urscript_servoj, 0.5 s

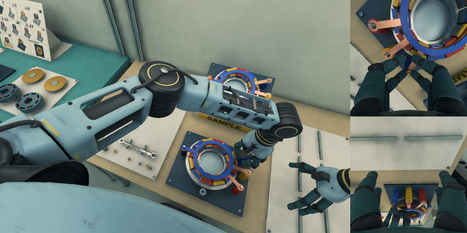R joints 81 86 -106 123 -92 60 36, 351 -290 987, 0 26 -97, -100 1 0, 112, tips 19 -66 132, 19 66 131, -19 66 131, -19 -66 131. L joints 79 -13 -103 64 88 -79 -48, 395 -127 975, -7 5 -100, 58 81 0, 8, tips 18 12 131, 19 -12 131, -19 -12 131, -19 12 131. Torso joints 842. Base. Camera 118 24 1530, 51 21 -83, 38 -93 0
servoj([1.4065, 1.4955, -1.8497, 2.1521, -1.6135, 1.0510, 0.6216]) # right
rq_move(0) # right
set_thumb([0.019, -0.066, 0.132]) # right
set_index([0.019, 0.066, 0.131]) # right
set_middle([-0.019, 0.066, 0.131]) # right
set_ring([-0.019, -0.066, 0.131]) # right
servoj([1.3739, -0.2294, -1.8008, 1.1128, 1.5358, -1.3811, -0.8318]) # left
rq_move(237) # left
set_thumb([0.018, 0.012, 0.131]) # left
set_index([0.019, -0.012, 0.131]) # left
set_middle([-0.019, -0.012, 0.131]) # left
set_ring([-0.019, 0.012, 0.131]) # left
set_torso([0.842])
set_base([0.000, 0.000, 0.0000])

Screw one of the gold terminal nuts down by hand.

servoj([1.4069, 1.4957, -1.8493, 2.1518, -1.6126, 1.0516, 0.6210]) # right
set_index([0.019, 0.066, 0.132]) # right
set_middle([-0.019, 0.066, 0.132]) # right
set_ring([-0.019, -0.067, 0.131]) # right
servoj([1.3760, -0.2355, -1.8107, 1.1051, 1.5128, -1.4005, -1.2733]) # left
rq_move(236) # left
set_middle([-0.019, -0.008, 0.129]) # left
set_ring([-0.019, 0.007, 0.129]) # left
set_base([0.000, 0.000, 0.0001])
